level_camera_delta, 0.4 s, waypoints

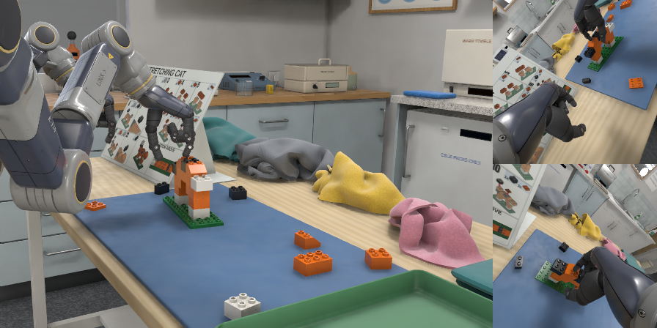R -139 214 1061, 3 100 2, 92 -4 39, 24, tips 15 19 125, 15 73 125, 7 44 74, -10 40 65, -21 39 60. L -330 216 1220, 1 100 0, -100 1 0, 25, tips 15 -19 124, 15 -75 125, 6 -44 74, -10 -40 66, -21 -39 59. Base. Camera 338, 0 22 98, 100 -2 0

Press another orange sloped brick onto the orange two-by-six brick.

R499507499497500503501t500500500i501502502m500500500r500500500l500500500 L501500501500500500499t501500500i500500500m500500500r500500500l500500500 B500500500
